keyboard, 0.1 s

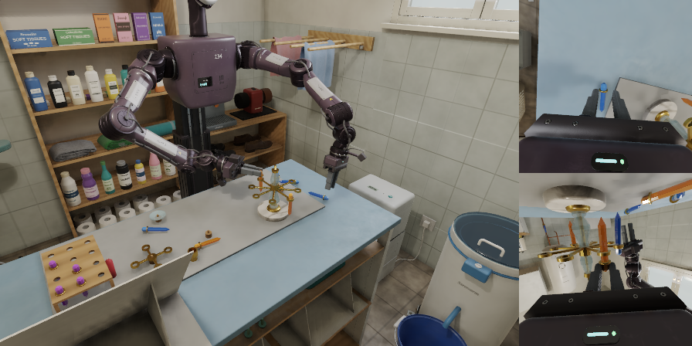R 3 562 1003, 96 7 -27, 27 1 96, 14. L 280 633 1027, -15 97 -16, -62 -22 -75, 25. Base. Camera 1521, 1 49 87, 100 -1 0

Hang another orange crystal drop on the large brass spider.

R> f3 w1 x7
